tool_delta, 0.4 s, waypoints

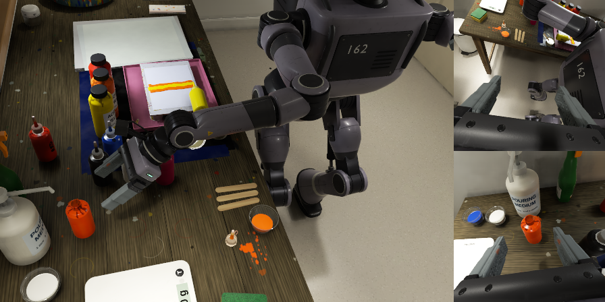R -195 684 501, -73 61 -29, -37 1 93, 80. L 585 459 746, -73 68 -7, -20 -12 97, 94. Camera 826, 7 74 67, 100 -9 0

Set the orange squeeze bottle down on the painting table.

R505501487500500500500 L500500500
